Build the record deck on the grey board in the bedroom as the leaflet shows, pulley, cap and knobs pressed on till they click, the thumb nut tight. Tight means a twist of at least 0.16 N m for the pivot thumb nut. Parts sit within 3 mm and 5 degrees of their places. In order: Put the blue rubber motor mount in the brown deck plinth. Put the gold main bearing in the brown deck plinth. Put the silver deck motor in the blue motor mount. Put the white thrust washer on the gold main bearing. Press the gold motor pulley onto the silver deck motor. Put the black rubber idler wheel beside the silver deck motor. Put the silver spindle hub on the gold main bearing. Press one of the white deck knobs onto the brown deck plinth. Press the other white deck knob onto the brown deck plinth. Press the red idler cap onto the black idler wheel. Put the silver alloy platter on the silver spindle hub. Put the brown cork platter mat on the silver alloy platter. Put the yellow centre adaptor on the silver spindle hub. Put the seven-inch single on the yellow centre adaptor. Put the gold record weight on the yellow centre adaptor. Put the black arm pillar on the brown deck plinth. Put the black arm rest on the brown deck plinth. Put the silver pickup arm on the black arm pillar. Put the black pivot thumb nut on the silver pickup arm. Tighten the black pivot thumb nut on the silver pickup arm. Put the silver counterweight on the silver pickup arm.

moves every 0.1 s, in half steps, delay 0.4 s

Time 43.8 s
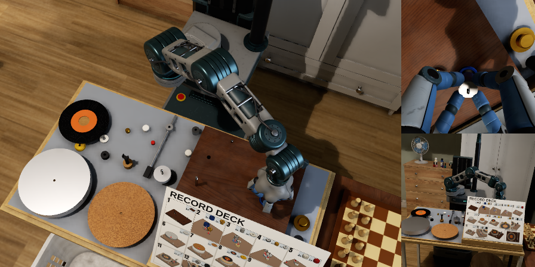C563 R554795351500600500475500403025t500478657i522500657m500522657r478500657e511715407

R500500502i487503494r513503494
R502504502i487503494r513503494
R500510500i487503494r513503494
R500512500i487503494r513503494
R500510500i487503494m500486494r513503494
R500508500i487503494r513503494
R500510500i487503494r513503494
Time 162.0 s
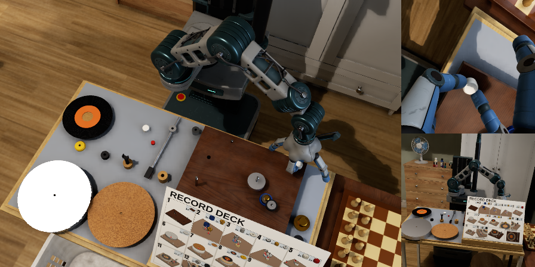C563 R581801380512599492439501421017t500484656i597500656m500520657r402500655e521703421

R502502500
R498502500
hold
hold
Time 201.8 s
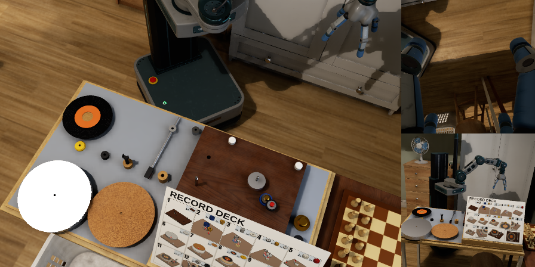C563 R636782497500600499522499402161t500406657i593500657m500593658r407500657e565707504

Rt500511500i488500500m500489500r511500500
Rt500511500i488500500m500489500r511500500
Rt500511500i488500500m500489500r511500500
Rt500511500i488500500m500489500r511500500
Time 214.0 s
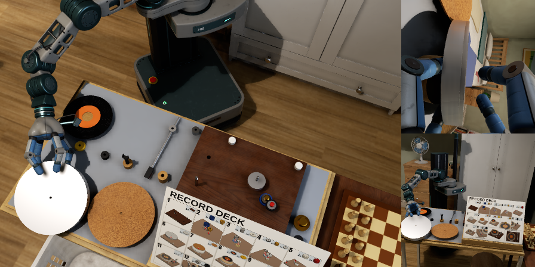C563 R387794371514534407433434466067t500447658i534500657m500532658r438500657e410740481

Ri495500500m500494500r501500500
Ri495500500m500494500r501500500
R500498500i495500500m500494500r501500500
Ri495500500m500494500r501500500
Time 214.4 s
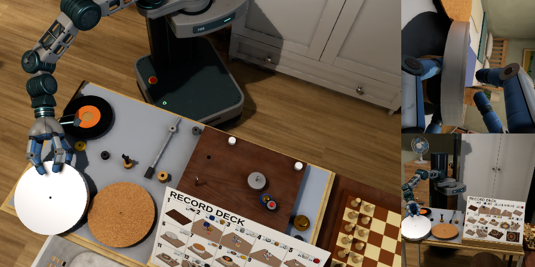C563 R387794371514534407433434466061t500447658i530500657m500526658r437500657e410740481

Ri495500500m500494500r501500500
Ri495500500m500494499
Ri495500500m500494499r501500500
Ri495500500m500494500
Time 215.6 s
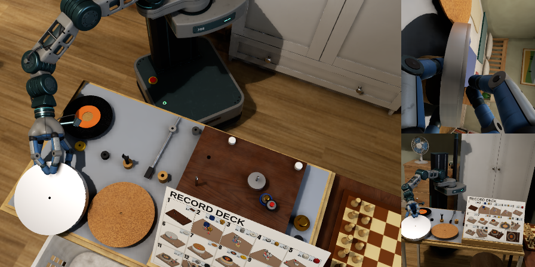C563 R387794371515534407433434466042t500447658i514500659m500508658r430500657e410740481

Rt500533489i456500459m500456460r557500487
R502496500i457500461r546500488
R500492502r534500490
R500492502t500518494r526500493
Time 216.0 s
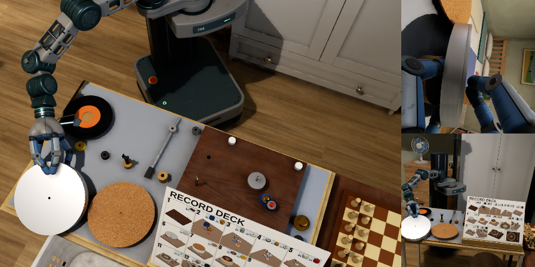C563 R387794371514534407433434466036t500452657i511500659m500507658r434500658e410740481

R500490502m501456459
R500492502t500516494m501456459
hold
Rm502456459
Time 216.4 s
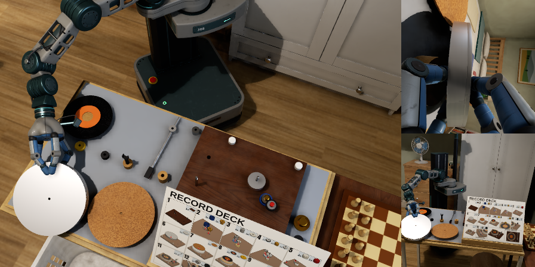C563 R387792370514531406433433468025t500463654i510500658m500507658r455500656e410740481

Rt500514495m502456459r523501494
Rm502456458r522501494
Rm503456458r522501494
Rm503456458r522502494
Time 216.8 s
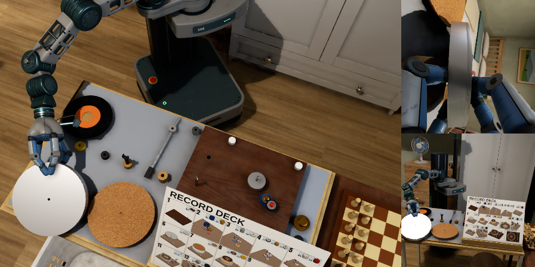C563 R388790369514531406433433468023t500465653i510500658m500507658r457500656e411739481

Rm503456457r521502494
R496502510m503455457r521502494
R496494510506500503500m503455457r520503494
R496482512502500502500m504455457r519503495
R498472510496500499500m504455457r518503495
R499470506494498499500m500457460r519502494
R499468504494498501500r515502495
R497468506492500501500t501519494i450500459m500453460r519501492
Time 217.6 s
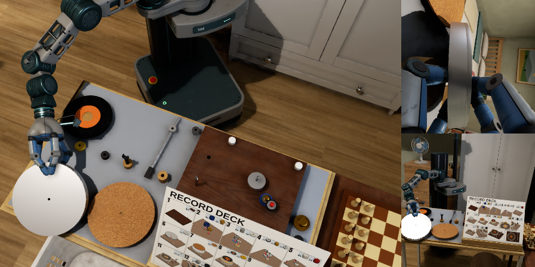C563 R388790369514530406433433469022t500466653i510500658m500507658r459500656e411739481

R497468506490500498500t501517494r515500493
R499470504490500498500t501513496i448500456m500454459r510501496e496500512
R502474500492500499500t500511496i449500456r518500491
Rt500511495i449500454m500453456r519500490
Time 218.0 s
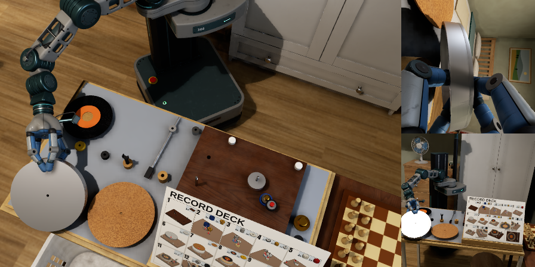C563 R388784370515523404433431473015t500472651i510500658m500506658r471500653e410738482

R502488502
hold
R500492502494500501500
hold
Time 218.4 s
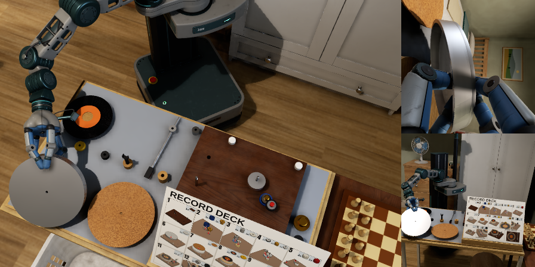C563 R387779370514517403432430478008t500479650i510500661m500506659r474500652e410738484

hold
R502480500488500498500
R502464500482500497500
R502456502480500499500
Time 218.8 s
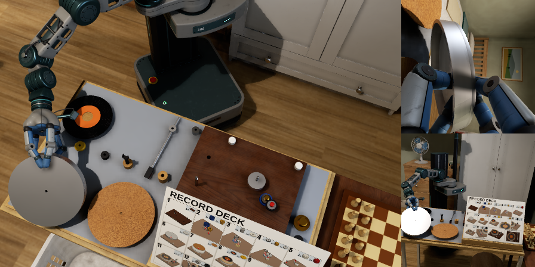C563 R388778370514517403432430478007t500479650i510500661m500506659r474500651e410737484

R501456504482500499500
R500458502482500497500
R502458500482500497500i448500453r518500491
R502464502482500499500
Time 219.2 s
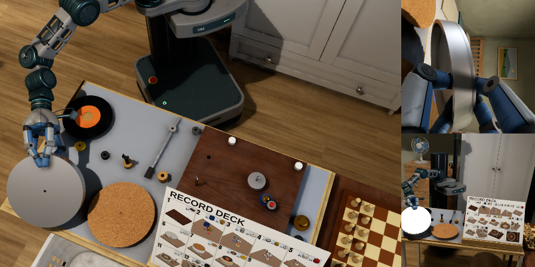C563 R388776370515514402431430480007t500479650i510500661m500506659r474500651e409738484

R502468502484500500500
R500480502
hold
R502494502
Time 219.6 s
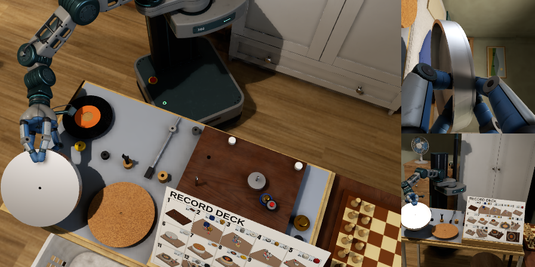C563 R388767370514502401430429488007t500479650i510500661m500506659r474500651e409737484

R502494502494500499500
hold
hold
hold
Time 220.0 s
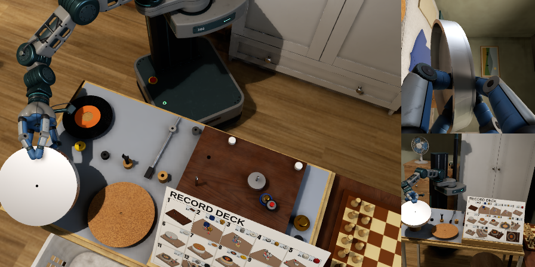C563 R387763370514497401430429492007t500480650i510500661m500506659r474500651e409737485

hold
hold
R504494503i448501452r517501492
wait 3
R523490508494510501500
R546486515494522501500
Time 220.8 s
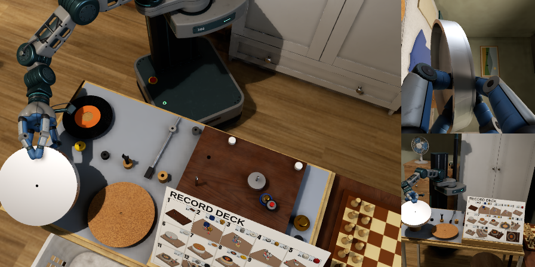C563 R387763370514497401430429492007t500480650i510500661m500506659r474500651e409737485

R561484522494528501500
R559486521496530501500
R560490519496530501500
R564486518496528501500i447501452r517501493
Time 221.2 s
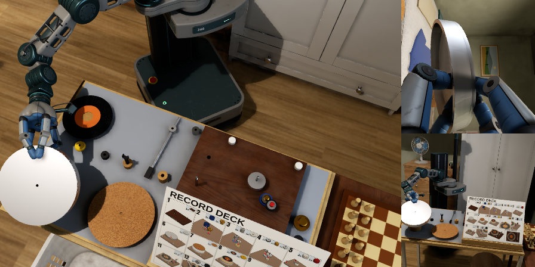C563 R388763370514497401430429493007t500480650i510500661m500506659r474500651e410734485

R566488516496528501500i447501452r517501493
R562488516496530501500i447501451r517501492
R562488516496530501500i447501451r517501492
R562486516495528503500i447501451r517501492
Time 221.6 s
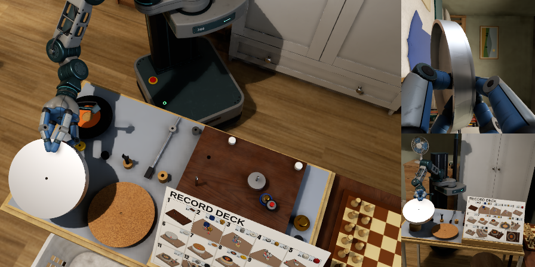C563 R400761375490496401431428510007t500480650i510500661m500506659r474500651e423715485

R558488515495526503500i447501451r517502493e635464450
R552490514493526503500i447501451r516502493e637478454
R551488512493524503500i447501451r516502493e636496460
R548494514495524503500i447501450r516502492e636508473
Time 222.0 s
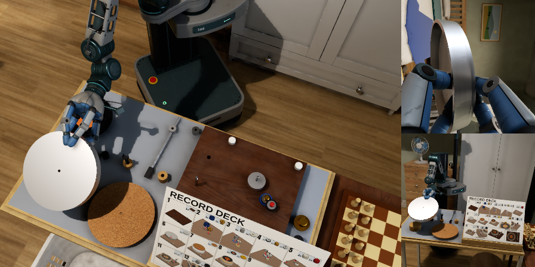C563 R412760379469497405434428523007t500480650i510500661m500506659r474500652e443702478

R548492514495524503500i447501450r516502492e638520483
R546492515495526503500i447501450r516502492e637534491
R548492516495526505500i447501450r516502493e634548500
R548494516495528505500i447501450r516502493e625558505
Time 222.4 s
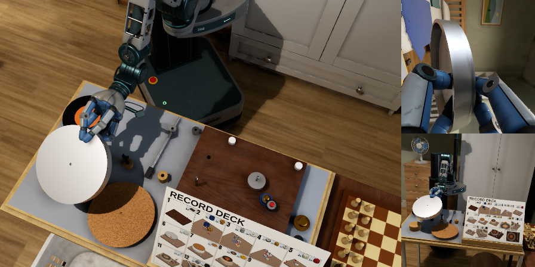C563 R423759382454497411440428534008t500480650i510500661m500506659r474500652e469697469

R552492514495532503500i447501450r516502493e616560506
R559488513495530505500i447501450r516502493
R567490512493518507500i447501450r516502493
R573488511491504507500i447501450r516502493
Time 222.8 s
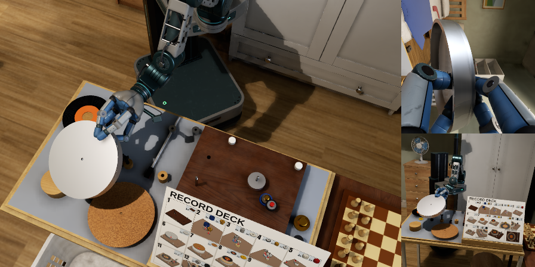C563 R433759384441496420446427543007t500480650i510500661m500506659r474500651e496702467

R579496512493494507500i447501449m499453455r516502493
R584498509493488509500i447501449r516502493
R586498509493486509500i447501449r515502493
R584500507493488509500i447501449r515502493
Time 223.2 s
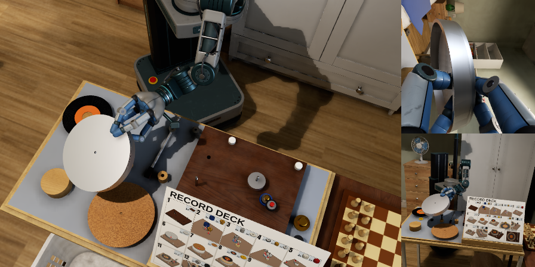C563 R445758386428496431455427552007t500480650i510500661m500506659r474500651e517711468

R584502505493488507500i447501449r515502493
R585504503493488507500i447502449r515502493
R585502501493488507500i447502449r515502493
R583502497493486507500i447502449r515502494
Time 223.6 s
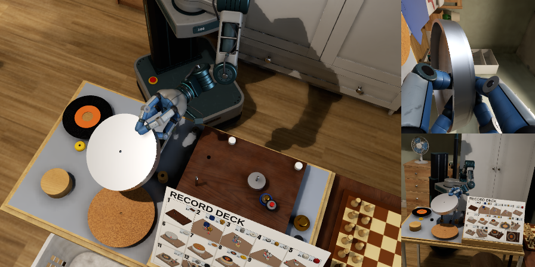C563 R463759388434492426452428550007t500480650i510500661m500506659r474500651e527714472

R584502495493486509500i447502449r515502494
R582504494493486507500i447502449r515502494
R580504494493486507500i447502449r515503494
R580502496493488509500i446502449r515503494e532526531
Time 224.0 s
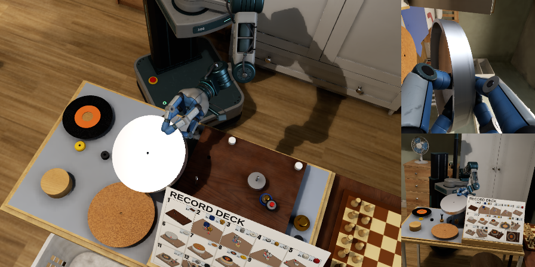C563 R479760389440489421450428548007t500480650i510500661m500506659r474500651e537718475

R579504498493488509500i446502448r515503494
R583504501493486507500i446502448m499452455r515503494
R582510496493486505500i446502448m499452455r515503494
R582508496493486507500i446502448m499452455r515503494
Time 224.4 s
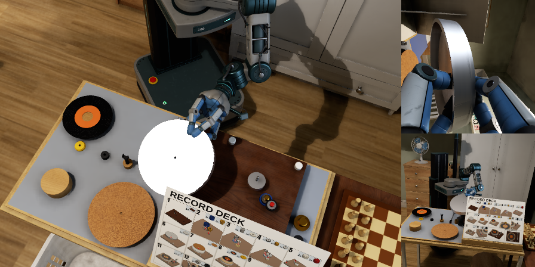C563 R497762387449486415447428544007t500480650i510500661m500506659r474500651e545723478

R583506501491486507500i446502448m499452455r515503494
R585506501491486507500i446502448m499452455r515503494
R583508497493486507500t500510495i446502448m499452455r514503494
R584508495493486507500i446502448m499452455r514503494
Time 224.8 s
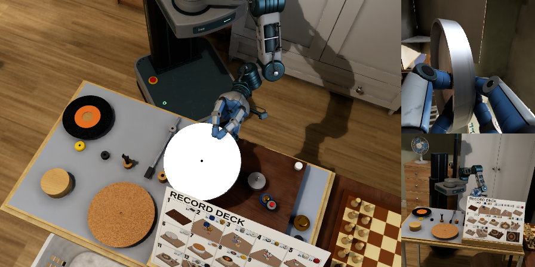C563 R515764387458482411445427540007t500480650i510500661m500506659r474500651e553728483

R582514496491486505500i446502448m499452455r514503494
R577522498491486505500i446502447m499452455r514503494
R559534495i446502447m499452455r514503494
R540542492495496503500i446502447r514503494
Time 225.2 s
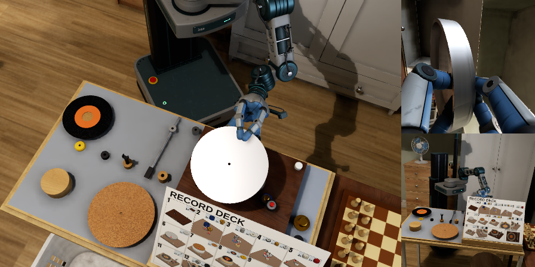C563 R535767386469479407444426536007t500480650i510500661m500506659r474500651e560734485

R521542493i446502447r514503494e503556523
R512532498i446502447r514503494
R506516503i446502447r514503494
R503512496i446502447r514503494
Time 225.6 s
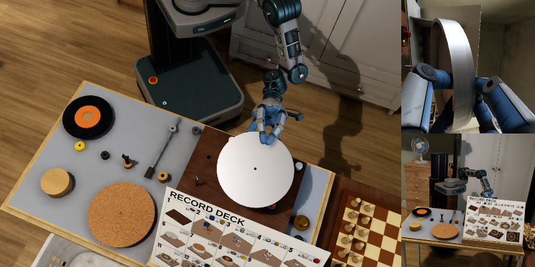C563 R552772385477476406442426533007t500480650i510500661m500506659r474500651e567743486

Ri446502447m499452454r514503495
Ri446502447r514503495
R500494502i446502447r514503495
Ri446502447r514503495
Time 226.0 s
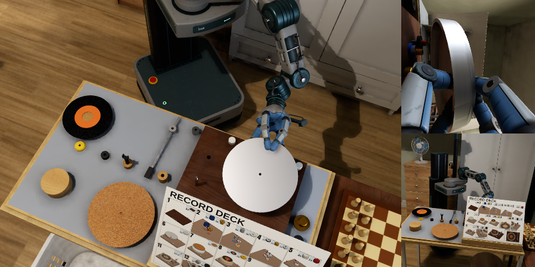C563 R555781384478476406442425533007t500480650i510500661m500506659r474500651e567752489

Ri446502447r514503495
Ri446502446m499452454r514503495
R498494500i446502446m499452454r513503495
Ri446502446m499452454r513503495
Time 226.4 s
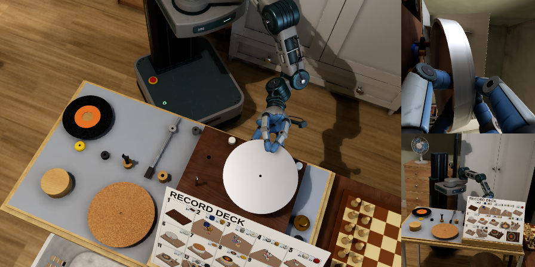C563 R555782384478476405442425532007t500480650i510500661m500506659r474500651e567753488

Ri446502446m499452454r513503495
R498494502i446502446m499452454r513503495
Ri446502446m499452454r513503495
Ri446502446m499452454r513503495
R498498500491500503500t500510496i446502446m499452454r513503495
R498506500490500502500i446502446m499452454r513504495e497532506
R498512500488500502500i446502446m499452454r513504495
R500512502487500504500i446502446m499452454r513504496e495544507
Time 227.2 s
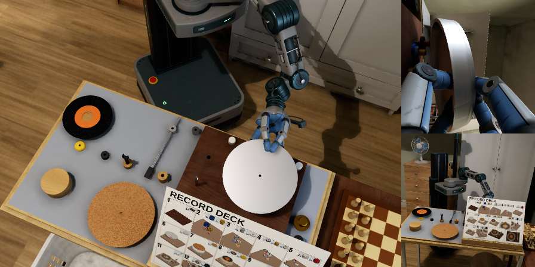C563 R555781384478476405442425532007t500480650i510500661m500506659r474500651e567752488

R498508502i446502446m499452454r513504496e495532507
R496510501i446502446m499452454r513504496e493524507
R500504500i446502445m499452453r513504495e495518507
R498504500i446502445m499452453r513504495e495518507
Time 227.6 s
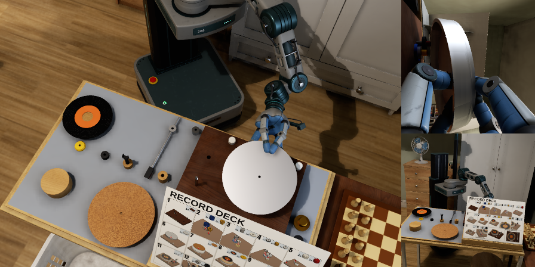C563 R555784384478473406442426535007t500480650i510500661m500506659r474500651e567758489

R498504500494500501500i446502445m499452453r513504495e495516505
R500500500i445502445m499452453r513504495e497510504
Ri445502445m499452453r513504495e498504500
Ri445502445m499452453r513504495
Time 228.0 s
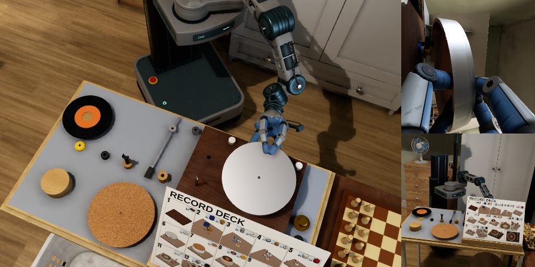C563 R554786384478471407443426536007t500480650i510500661m500506659r474500652e566763490

Ri445502445m499452453r513504495
Ri445502445m499452453r512504495
Ri445502445m499452453r512504495
R500498500i445502445m499452453r512504495
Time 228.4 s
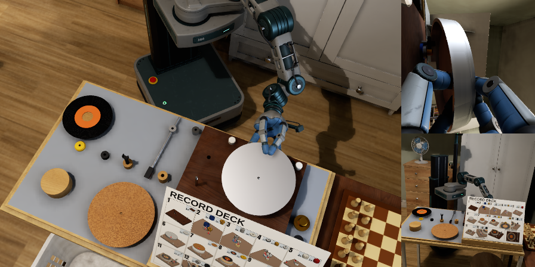C563 R555787384478472407443426536007t500480650i510500661m500506659r474500652e566764491

Ri445502445r512504496
Ri445502445r512504496
Ri445502445r512504496
Ri445502445m499452453r512504496
R498494500i445502445m499452453r512504496
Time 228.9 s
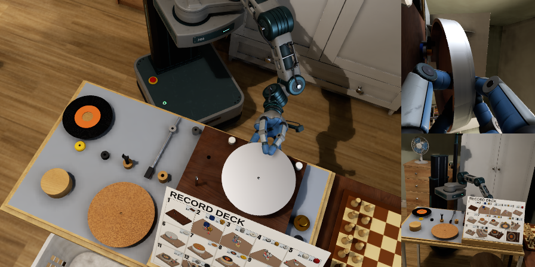C563 R555787384478471407443426536007t500480650i510500661m500506659r474500652e566764491

R498492498i445502445m499452453r512504496
Ri445502444m499452453r512504496
R498496500i445502444m499452453r512504496
R500500502i445502444m499452453r512504496
R500502500i445502444m499451453r512504496
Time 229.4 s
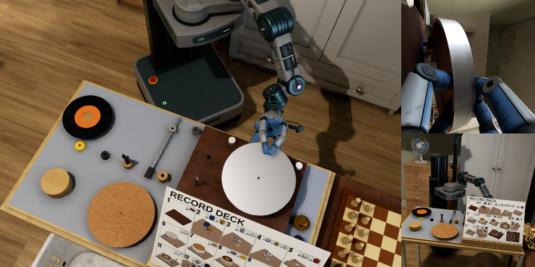C563 R555788384478471407443426536007t500480650i510500661m500506659r474500652e566765491

R500502498t500509496i445502444m499451453r512504496
R498502500i445502444m499451453r512504496
R498502502i445502444m499451453r512504496
Ri445502444m499451453r512504496
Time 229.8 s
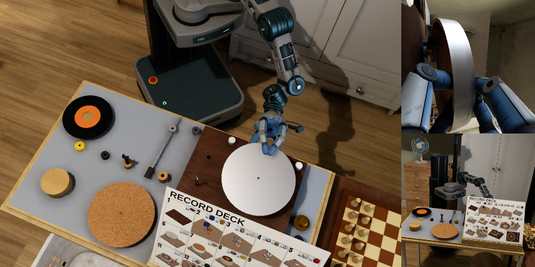C563 R554788384478471407443426536007t500480650i510500661m500506659r474500652e566765491

Ri445502444m499451453r512504496
Ri445502444m499451453r512504497
Ri445502444m499451453r512504497
R498494500498500500500i445502444m499451453r512504497
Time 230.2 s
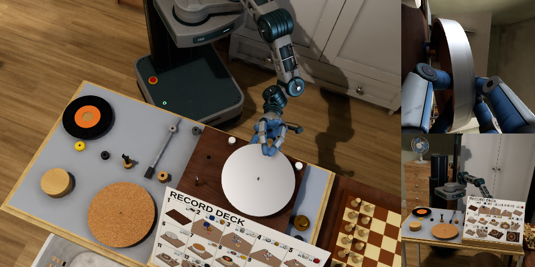C563 R555789384478471407443426536007t500480650i510500661m500506659r474500652e566766491

R500494498505500495500i445502444m499451453r511504496
R500494498512500490500i445503444m499451453r511504496
R500494500514500488500i445503444m499452453r511504496
R500502502523500485500t500506497i459502468m499465473r507503498
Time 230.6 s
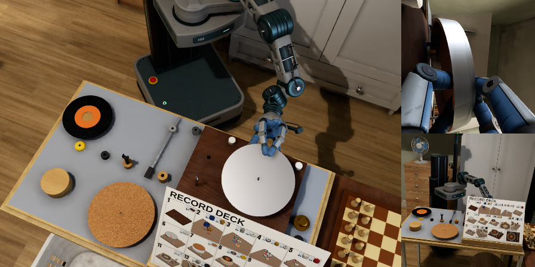C563 R554790384478471407443426536007t500480650i510500661m500506659r474500652e566767491

R502504502526500486500t500501500i489501495m500491496r501501500
R502504502526500488500t500498501i501500500m500501500r496500501
R504510503528500490500r497500500
R503512505530500490500
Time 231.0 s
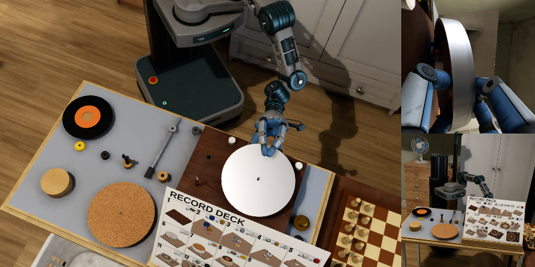C563 R554789383476482405437428530007t500480650i510500661m500506659r476500652e566759492

R503514505530500490500t500499499i500500499m500499498r498500500
R503518505530500490500t500490502i509500497m500508497r490500502
R503520505530500490500t500485504i520500494m500522495r485500504
R501520504531498493500t500480505i525500492m500526492r481500504
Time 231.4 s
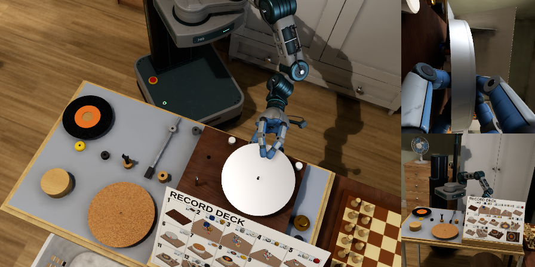C563 R554790383475500403432429518015t500477652i513500662m500511661r473500652e564746494

R500512502530498492500t500478503i525500492m500525493r478500503
R496510499528500492500t500478501i513500498m500514498r478500501
R498510500527500494500t500489501i504500502m500505502r489500501
R501510504525500496500t500508501i500500504m500501504r497500500
